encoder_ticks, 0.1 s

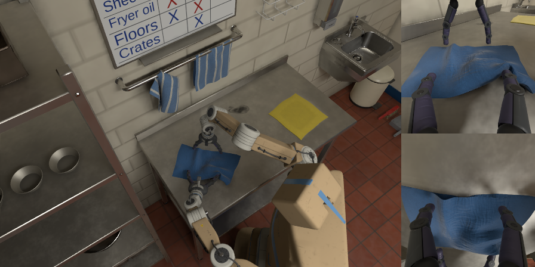R joints 125 -9 129 77 63 37 23, 474 -376 920, 1 0 -100, -100 -1 -1, 126, tips 0 -74 146, 0 69 149. L joints 84 -14 -93 41 -24 28 159, 475 -231 916, 1 -91 -42, -100 -1 0, 126, tips 0 75 147, 0 -73 147. Torso joints 415. Camera 298 440 2299, 14 -55 -83, -98 -20 -3
3467,1951,3518,2929,2770,2471,2308,126,0,-74,146,0,69,149,3002,1886,985,2515,1771,2366,3858,126,0,75,147,0,-73,147,415

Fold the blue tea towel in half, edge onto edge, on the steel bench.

3487,1958,3520,2915,2785,2498,2321,126,0,-75,146,0,73,147,3021,1894,1002,2537,1752,2357,3868,126,0,75,147,0,-74,147,415
